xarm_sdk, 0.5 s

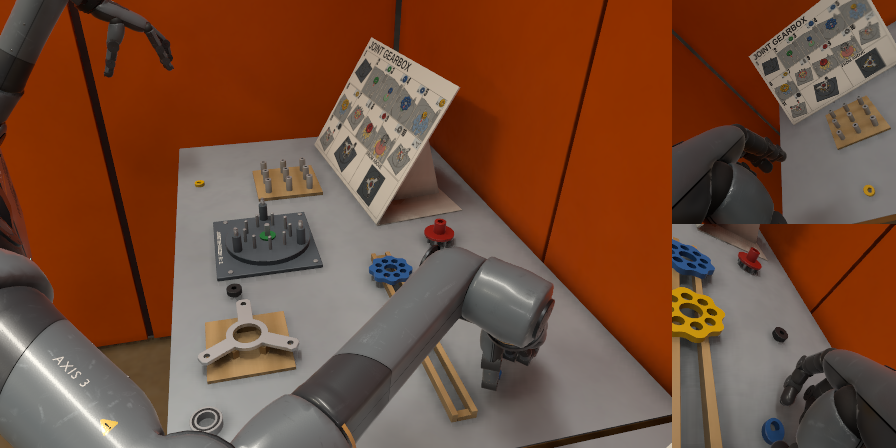R 628 -371 14, 1 0 -100, 89 45 1, 19, tips 18 22 108, 26 72 109, 6 43 74, -13 40 66. L 398 457 258, 0 0 -100, -100 0 0, 96, tips 17 13 122, 29 -106 123, 6 -107 125, -18 -107 121. Base. Camera 170 -708 559, 44 73 -52, 86 -51 0
right.set_servo_cartesian([628.5, -371.1, 14.3, 179.7, 0.1, 116.8])
right.set_gripper_position(172)
right.move_thumb(17.5, 21.6, 107.6)
right.move_index(26.2, 71.6, 109.4)
right.move_middle(5.6, 43.4, 74.4)
right.move_ring(-13.1, 40.2, 66.2)
left.set_servo_cartesian([398.0, 457.5, 258.3, 180.0, 0.0, -90.0])
left.set_gripper_position(850)
left.move_thumb(16.9, 12.7, 122.0)
left.move_index(29.1, -106.0, 123.5)
left.move_middle(5.6, -106.9, 124.6)
left.move_ring(-18.0, -107.0, 121.0)
base.move(0.0, 0.0, 0.0)

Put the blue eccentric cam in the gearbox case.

right.set_servo_cartesian([626.5, -371.9, -1.5, 180.3, -0.1, 117.3])
right.set_gripper_position(178)
right.move_thumb(17.4, 20.7, 107.9)
right.move_index(25.9, 71.2, 109.3)
right.move_middle(5.6, 43.9, 74.1)
right.move_ring(-13.4, 40.8, 65.5)
left.set_servo_cartesian([398.0, 457.7, 258.2, 180.0, 0.0, -90.0])
